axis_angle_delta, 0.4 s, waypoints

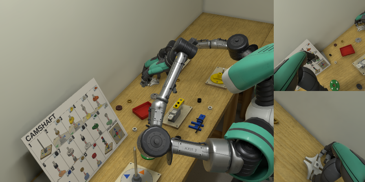R 746 -290 25, 0 0 -100, 97 22 0, 36, tips 15 12 124, 15 81 125, 6 44 74, -10 40 66, -21 39 59. L 460 97 303, 0 0 -100, -100 0 0, 96, tips 15 12 123, 21 -106 124, 4 -106 125, -13 -107 122, -28 -104 102. Base. Camera -103 1050 1059, 47 -67 -57, -83 -55 -4

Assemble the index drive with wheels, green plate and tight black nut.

right position: 0.0 0.0 -0.4; gripper: 2.2; thumb: 0.0 1.1 -0.1; index: 0.1 -1.5 -0.1; middle: 0.0 0.0 0.0; ring: 0.0 0.0 -0.1; little: -0.1 0.0 0.0
left position: 0.1 0.1 -0.1; rotation: -0.17 -0.92 -0.34 0.1
base: 0.0 0.0 0.0
